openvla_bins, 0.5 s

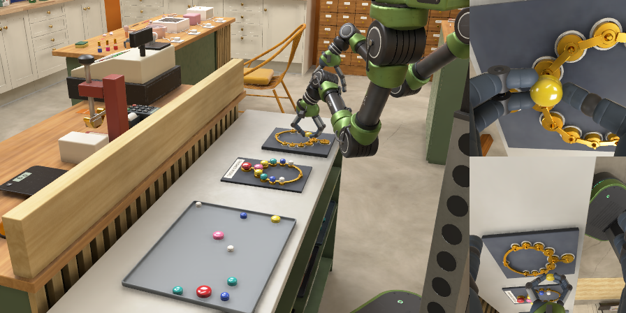R 392 -295 2174, -8 98 17, 95 13 -30, 126, tips 0 -75 146, 12 74 147, -12 74 147. L 286 -75 1982, 8 93 36, -87 -11 48, 18, tips 0 19 129, 12 -17 130, -12 -17 130. Base. Camera 1608, 0 -91 -41

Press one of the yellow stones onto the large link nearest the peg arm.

128 128 128 128 128 128 255 128 128 128 128 128 128 128 128 128 129 138 132 128 128 128 7 128 128 128 128 128 128 128 128 128 128 128 128
